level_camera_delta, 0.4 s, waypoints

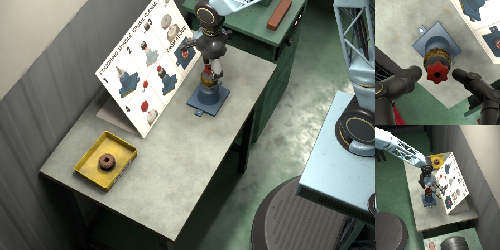R 66 1481 1154, 0 100 0, -30 0 95, 49, tips 0 -37 175, 30 120 161, 0 35 178, -30 124 157. Camera 1656, 0 85 53, 100 0 0

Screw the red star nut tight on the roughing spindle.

R500500500500416500501t500499500i500503497m500501500r500500499
